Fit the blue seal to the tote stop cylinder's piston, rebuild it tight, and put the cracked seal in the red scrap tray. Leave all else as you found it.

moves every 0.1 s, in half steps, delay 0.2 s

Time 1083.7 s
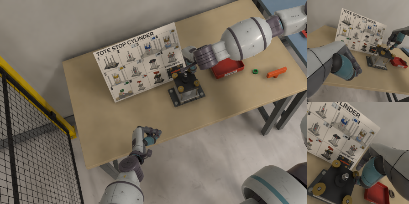C563 R510795441500600499467500594011t517536653i524578654m509556579e632721441 L470804362564564542555499417000t512444651i527445652m509446592e449711220

R526506424500478500500t503493500i499508500m500498509e521500502
R523528431498478499500m500500503
R516534452498482499500m499500505
R511530474498488499500t501499500
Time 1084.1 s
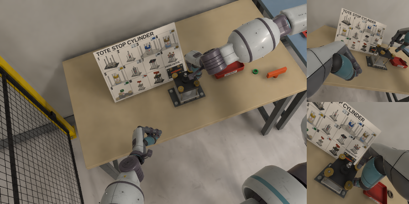C563 R515795426499600500452500588023t520527653i522589654m509554588e636721442 L470803362564564542555499417000t512444651i527445652m509446592e449711220

Rm500500503
Rm500500501
hold
hold
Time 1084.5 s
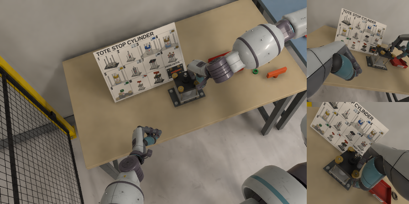C563 R517798423500600499447500585024t521527653i522589654m509554592e638723442 L470803362564564542555499417000t512444651i527445652m509446592e449711220

hold
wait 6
R500506500t500502500i500499500
R500512500501500498500t500504500i500496500
R498512499t500504500m500501501
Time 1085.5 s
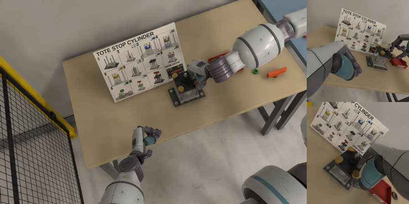C563 R517799423500600499447501585023t521528653i522589654m508554592e638723442 L470803362564564542555499417000t512444651i527445652m509446592e449711220

R498508499t500504500i500496500
Rt500503500i500496500
Rt500503500
Rt500503500i500496500
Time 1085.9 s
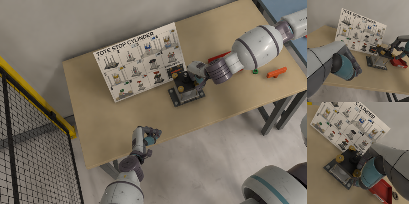C563 R517801423501600500447501585017t521532653i523584654m508555593e637724442 L470803362564564542555499417000t512444651i527445652m509446592e449711220

Rt500503500i500496500
Rt500503500
Rt500499500i501496500
Rt500508498i501493498m500500498
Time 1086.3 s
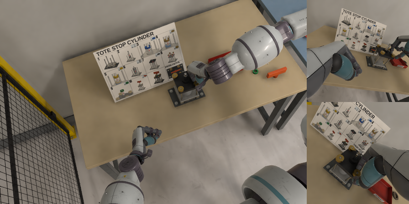C563 R517801423501600500447501585013t521534653i523580655m508555593e637724442 L470803362564564542555499417000t512444651i527445652m509446592e449711220

R500500500500506500500t502517495i503484495m500499496
R500500500500538500500t503525492i504477492e463506495
R500500500500570500500m500500496e430512490
R498500499500586500500t503524493i503478492m500500496
R498500499501590498500m500500496e408520481
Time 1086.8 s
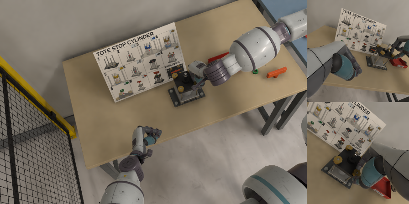C563 R517801423499600499479501598008t519537652i525577654m508554588e630726441 L470803362564564542555499417000t512444651i527445652m509446592e449711220

R498500499502590496500t508524493m500500496e401478477
R499498497502584496500e404442476
R499498497502554496500t514523493i502480493m500500496e438454482
R501496498502522496500t518523494m500500496
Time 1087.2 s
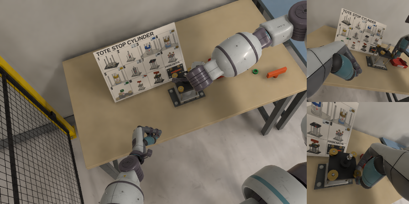C563 R517801423499600499534502594006t511538651i525576654m509554584e612723437 L470803362564564542555499417000t512444651i527445652m509446592e449711220

hold
Rm500501498
hold
R490498502
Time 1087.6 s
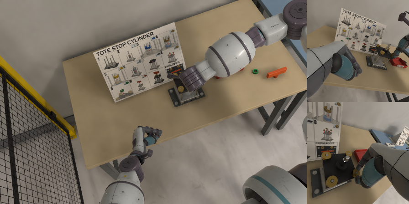C563 R518801422500600499543500590005t515539652i524576654m509555579e609721436 L470803362564564542555499417000t512444651i527445652m509446592e449711220

Rt516522493i503481493m500501499
R492498503
Rt508511497i501490497
R490496502t499500500i500500501m500499501e494480498
Ri500501500e491470496
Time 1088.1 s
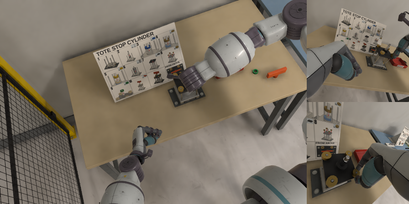C563 R518801422501600500543500590006t515539652i524576654m509556578e609721436 L470803362564564542555499417000t512444651i527445652m509446592e449711220

R493494501t501499500e493470497
R497486503i500499499e494462498
R497468501t502499500i500500499e495444496
R500464500t502496500i499504500e496446494
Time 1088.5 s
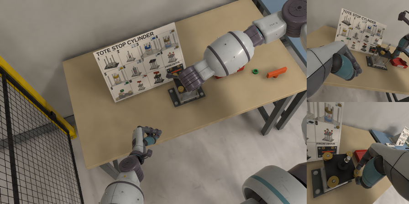C563 R517800422500600500543500590009t513537652i523579654m509555579e607714435 L470803362564564542555499417000t512444651i527445652m509446592e449711220

R500478500t504490501i499510501m500501504e500468496
Rt505491501m500500507
Rt505494501m500500507
Ri499502500m500500507
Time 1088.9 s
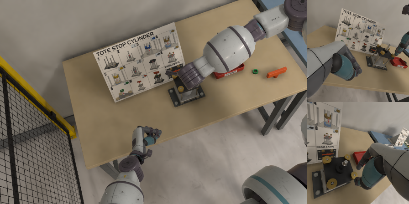C563 R517794422500600500543500590021t518529653i523587655m509555583e607707434 L470803362564564542555499417000t512444651i527445652m509446592e449711220

Rm500499506
Rt501500500i500501500
Rt501500500m500500502
R500498500m500500502
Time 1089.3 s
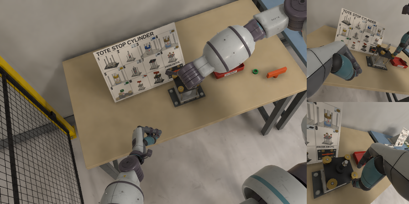C563 R517795423500600500543500590024t520527653i522589655m509554591e607707434 L470803362564564542555499417000t512444651i527445652m509446592e449711220

hold
hold
hold
hold
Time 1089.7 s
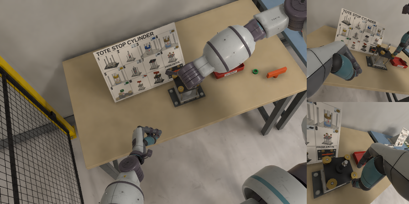C563 R517794423500600500543500590024t521527653i522589655m509554593e607707434 L470803362564564542555499417000t512444651i527445652m509446592e449711220

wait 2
Ri499501500
Rt500494501i499508501
Rt500481503i499521502
Rt501471501i500528500
Rt501468497i501528497
Rt500478496i500519496
hold
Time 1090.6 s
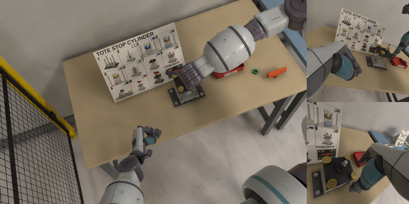C563 R517794423500600500543500590068t522498654i522619655m509554593e607707434 L470803362564564542555499417000t512444651i527445652m509446592e449711220

hold
Ri500501500
hold
hold
hold
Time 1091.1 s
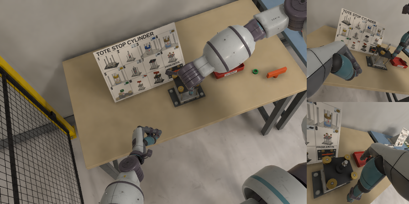C563 R517794423500600500543500590084t521487652i521629653m509554593e607707434 L470803362564564542555499417000t512444651i527445652m509446592e449711220

hold
R538496514500490500500t500507502i500498501
R573492529500482500500t500511502i500495502
R595500538499478502500t500513501i500492501e612482528
R601514539499476502500t500512500i500490501e614488523
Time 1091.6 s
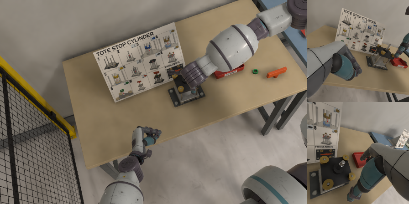C563 R526794427500600500535500594074t521495654i521625654m509554593e616706437 L470803362564564542555499417000t512444651i527445652m509446592e449711220

R601522539500476500500t500510500i500491500e618498518
R595522538500476500500t500509500i500493499e623498511
R595526538498476499500t500509498i500493499e624502505
R595532536498478499500t501510493i500492500e620508499
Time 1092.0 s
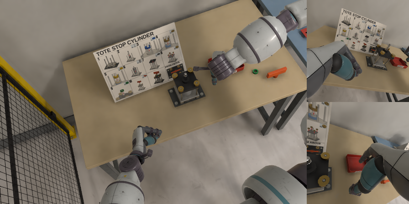C563 R547798435500600500517500598054t521508653i522612655m509554593e642704441 L470803362564564542555499417000t512444651i527445652m509446592e449711220

R596538534500478500500t502511485i500490495e618514494
R593536537502476501500t503510482i501490490e621514486
R592540535500476500500t502507487i502491485e622522480
R590542534499478502500t501506494i503492485e622522474
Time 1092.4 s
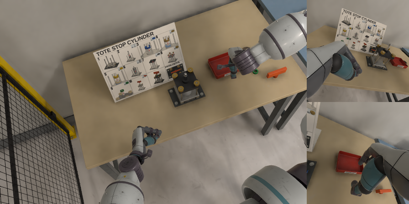C563 R565805442500600500502500600034t524522639i522600650m509554593e668706440 L470803362564564542555499417000t512444651i527445652m509446592e449711220

R589552531499478502500t500502498i501497494e618540468
R585556534500478500500t500504499i500499502m500500499e616554462
R580562532500476500500t499497500i500499498m500501500e607552459
R573570529499476502500t500501500i501496496e595558456
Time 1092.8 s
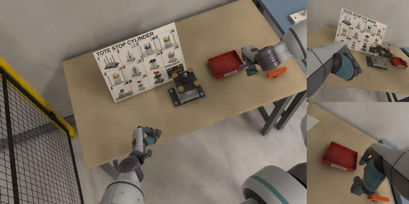C563 R584815450501600500485500599026t524527633i524593639m509554593e693714434 L470803362564564542555499417000t512444651i527445652m509446592e449711220

R554574521499480502500
R535570515501484503500t500501500i500499499
R515544506502490501500t500502500i500498500m500499498
Rt500499500i500500501m500499500
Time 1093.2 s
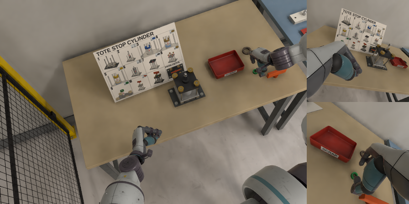C563 R597832455501600499469501595024t524527633i525590635m509555593e707724427 L470803362564564542555499417000t512444651i527445652m509446592e449711220

Rt500502500i500498500m500500499
Rt500500501i500499500m500500501
hold
Rt500499500
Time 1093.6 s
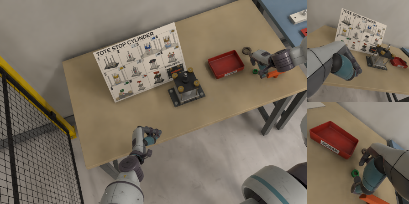C563 R596832455501600500468500595022t524528634i525588635m509554593e708725427 L470803362564564542555499417000t512444651i527445652m509446592e449711220

R499502502
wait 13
R500502500
R499514502499500502500
R499526502
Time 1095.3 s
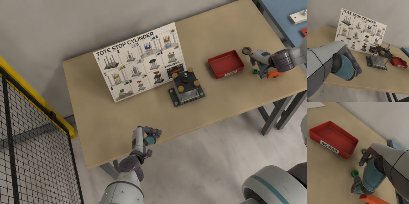C563 R596833455501600500468500595023t524527633i525588635m509554593e707725427 L470803362564564542555499417000t512444651i527445652m509446592e449711220

R499528502
R499522502
R500512500
hold
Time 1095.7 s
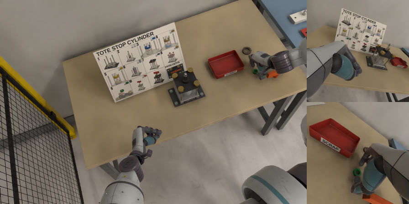C563 R596837455500600499468501595023t524527633i525588635m509554593e706727428 L470803362564564542555499417000t512444651i527445652m509446592e449711220

hold
hold
hold
hold
hold
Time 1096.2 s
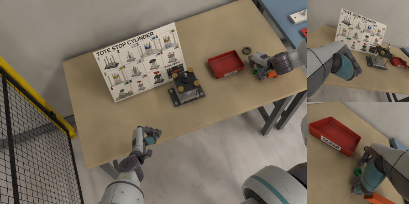C563 R596838455500600500468500595023t524527633i525588635m509554593e706728428 L470803362564564542555499417000t512444651i527445652m509446592e449711220

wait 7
R500502500t500503500i500497500
Rt500505500i500495500
R500502500i501495500
Rt500503500i501495500
Rt500502500i501495500
Rt500502500i500495500
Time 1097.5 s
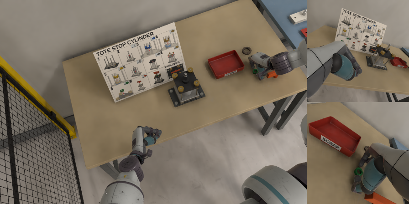C563 R596839455500600500468500595016t524532633i526583635m509554593e706728428 L470803362564564542555499417000t512445651i527445652m509446592e449711220

Rt500503500i500495500
Rt500499500i499500500
Rt500501499i500499499m500500499
R500500500t500503498i500497498m500500496
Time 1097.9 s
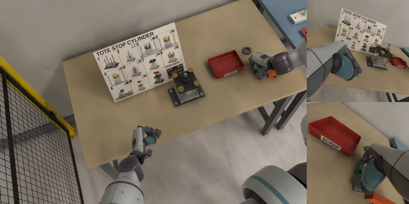C563 R596839455500600500468500595012t524534634i526578635m509554593e706728428 L470803362564564542555499417000t512445651i527445652m509446592e449711220

R500494500t500505498i501495498
R500488500m500500496
R500482500t500504499i501494498m500500496e503488499
R498480499m500500496e504484500
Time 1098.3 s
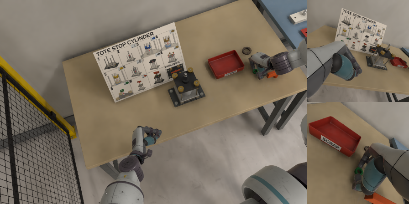C563 R596838455500600499468500595010t524535633i526578635m509554589e706727427 L470803362564564542555499417000t512445651i527445652m509446592e449711220

R496472498t500502500i501496499m500500496e503484499
R492464499t500501499i501497499m500500496
R480450496t500501499i500497499m500501497
R465440490m500501499
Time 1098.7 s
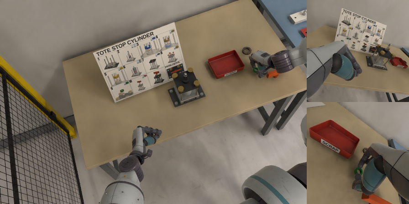C563 R596833455500600500468500595010t524535633i527578635m509554584e707724427 L470803362564564542555499417000t512445651i527445652m509446592e449711220

R445430485m500500501e468470519
R430428481e447466527
R416430477i501496499e429468533
R412438478t500502499m500500499e422468534
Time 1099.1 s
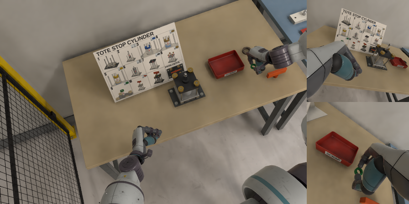C563 R587819452499600500468500595011t525535633i526578635m509555583e701719430 L470803362564564542555499417000t512445651i527445652m509446592e449711220

R410444477i501495498m500501498e414468533
R408446476t500503499m500501497e411472530
R405450473e404472526
R403456472t500504499m500500498e401476523
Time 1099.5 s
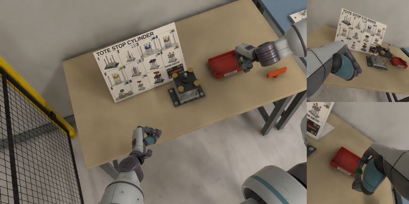C563 R566805446500600500468500595011t525535633i526578635m509556581e683712437 L470803362564564542555499417000t512445651i527445652m509446592e449711220

R401458473i501494497e401478519
R400460475500498500500m500500499e399480513
R400462475t500506498i501493497e397478508
R403468474t500505499i501494498e396486504
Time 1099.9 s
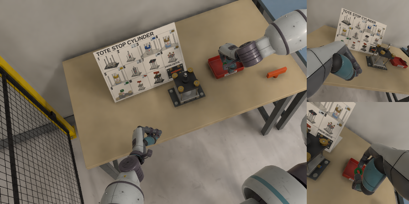C563 R544795441500600500468500595011t525535633i526578635m509556579e661707441 L470803362564564542555499417000t512445651i527445652m509446592e449711220

R400468475t500504499e396486499
R397472476t500505498e394488494
R398476474i501494497e395492490
R403480474e401496486
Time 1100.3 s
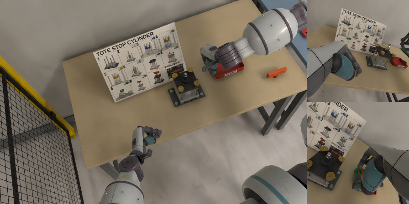C563 R526790435500600499468501595011t524535634i526577636m509556579e639704441 L470804362564564542555499417000t512445651i527445652m509446592e449711220

R422500478e419506487
R444510485i501493497e444506489
R473514493
R492504499
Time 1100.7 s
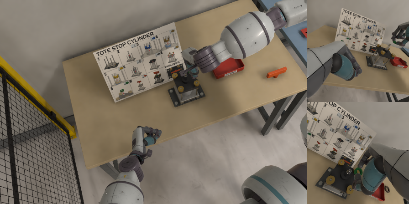C563 R507787430501600499468501595011t525535633i526577636m509556579e621704438 L470803362564564542555499417000t512445651i527445652m509446592e449711220

Ri501494497
Rt500503499i501496498
Rt500502499m500500502
Rm500499503
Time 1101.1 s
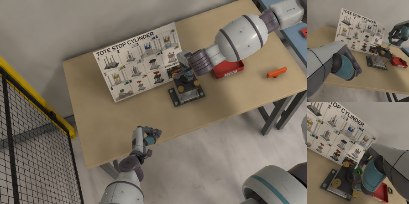C563 R505788430500600499468500595011t525535633i526577636m509556579e620705438 L470803362564564542555499417000t512445651i527445652m509446592e449711220

Rm500499503
Rm500500502
hold
hold
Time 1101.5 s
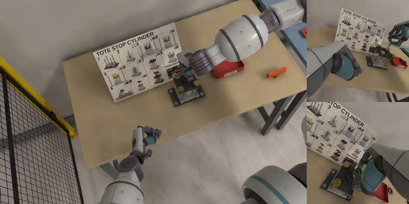C563 R504788430500600500468500595010t525535633i526577636m509555582e620705438 L470803362564564542555499417000t512445651i527445652m509446592e449711220

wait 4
R500508500
R503518499
R503522499500502500500
R500518500
R498514499
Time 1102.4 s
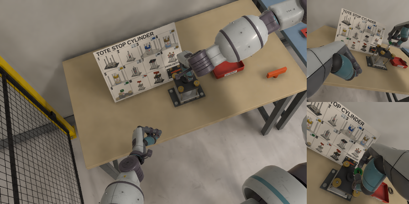C563 R505791429500600499468500595010t525535633i526577636m509555583e620706438 L470803362564564542555499417000t512445651i527445652m509446592e449711220

R500512500
R500512500
R500510500
R500508500
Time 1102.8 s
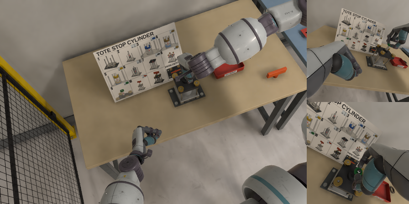C563 R505794429500600500468500595010t525535633i526577636m509555583e620708438 L470803362564564542555499417000t512445651i527445652m509446592e449711220

hold
hold
hold
hold
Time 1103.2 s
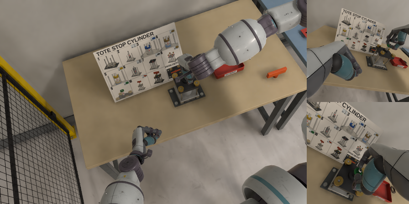C563 R505795429500600500468500595010t525535633i526577636m509555583e620709438 L470803362564564542555499417000t512445651i527445652m509446592e449711220

hold
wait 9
R501512498
R501522498e496506500
R500528500
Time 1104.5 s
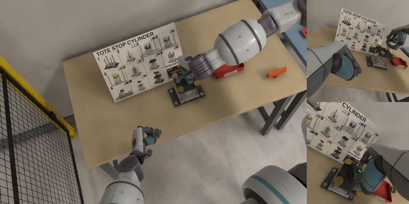C563 R505796429500600500468500595010t525535633i526577636m509555583e619710438 L470803362564564542555499417000t512445651i527445652m509446592e449711220

R500524500500498500500
R502518501
R502514501500500500500
R502508501
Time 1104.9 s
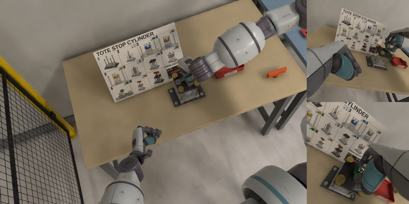C563 R505801429500600499468501595010t525535633i526577636m509555583e619712438 L470803362564564542555499417000t512445651i527445652m509446592e449711220

hold
hold
R500502500t499503499
Ri501495498
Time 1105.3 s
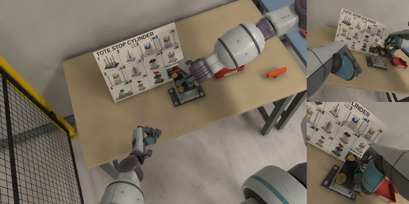C563 R505802429500600500468500595010t525535633i527577635m509555583e619713438 L470803362564564542555499417000t512445651i527445652m509446592e449711220

Rt499504499i501494498m500500498
Ri501494497m500500497
Rt500505499i501493497
Rm500501498
Rt500505498
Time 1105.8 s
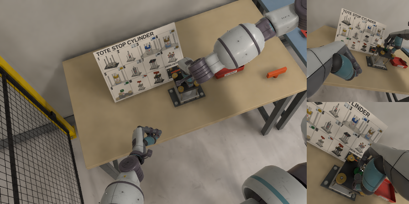C563 R505802429500600500468500595010t524535633i527577635m509555580e619713438 L470803362564564542555499417000t512445651i527445652m509446592e449711220

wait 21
R500500500t500503499i501496498
Rt500501500i500499500
Rt500499500i500501500
hold
Rt500498500i500501500
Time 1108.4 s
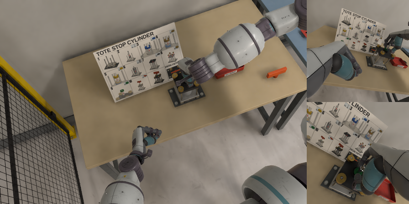C563 R505802429500600500468500595012t525535633i527579636m509556579e619713438 L470803362564564542555499417000t512445651i527445652m509446592e449711220

R500498500i500501500
R500486500t500495501i499505500
R500474500t500492501i499510499m500499506
R500462500t499491501i498511499m500500507e503476499
R500456500t500495500m500500507e505466498
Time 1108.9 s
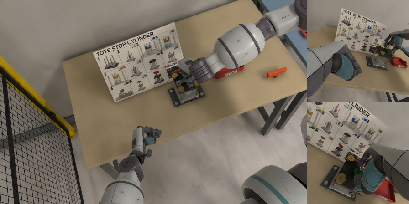C563 R505799429500600500468500595020t525529634i526584635m509556581e619711438 L470803362564564542555499417000t512445651i527445652m509446592e449711220

R500446500t500499499m500500507
R500442500m500499506
R501466498m500499505
hold
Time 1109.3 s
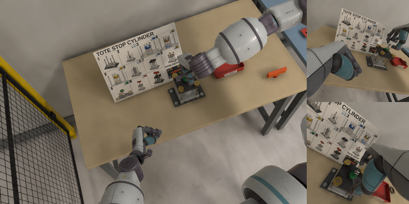C563 R505789429500600500468500595028t524524634i525591635m509555589e621705438 L470803362564564542555499417000t512445651i527445652m509446592e449711220

R499500502
hold
hold
hold
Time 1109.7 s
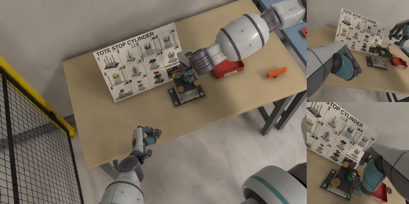C563 R505787429500600500468500595028t524525633i525591635m509554593e621704438 L470803362564564542555499417000t512445651i527445652m509446592e449711220

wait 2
Ri500501501
Rt500496507i500507510m499500510
Rt501484517i501520518m498511534
Rt499470518i503531516m497545555
Rt500469510i505527507m498571547
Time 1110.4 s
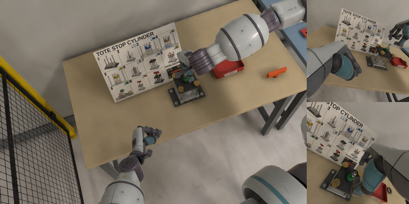C563 R505787429500600500468500595039t525519642i524602647m508555608e621704438 L470803362564564542555499417000t512445651i527445652m509446592e449711220

Rt497479501i505512501m499553524
Ri503505499m500529503
Rt498496499m500513499
hold
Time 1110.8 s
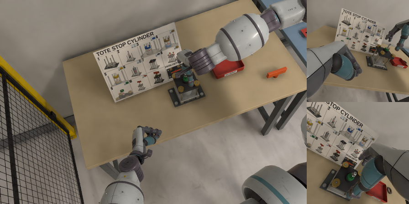C563 R505787429500600500468500595116t522488652i530628654m506621655e621704438 L470803362564564542555499417000t512445651i527445652m509446592e449711220

hold
hold
hold
R542494505t500506501i500496501m500499500e536492507
